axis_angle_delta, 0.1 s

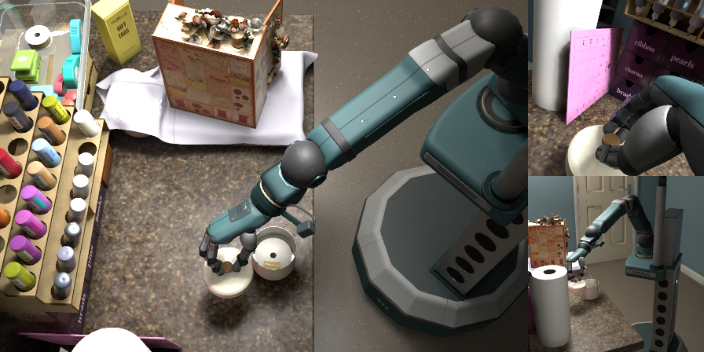R 172 719 133, -25 37 -89, 59 79 16, 14, tips 16 33 124, 21 61 125, 4 62 125. Camera -120 896 1157, 33 -30 -90, -68 -73 -1

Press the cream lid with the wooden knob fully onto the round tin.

position: -0.7 -4.3 0.8; rotation: -0.53 0.50 0.68 0.1; gripper: 0.0; thumb: 0.0 0.8 -0.2; index: -0.1 -0.5 -0.1; middle: 0.0 -0.2 -0.1
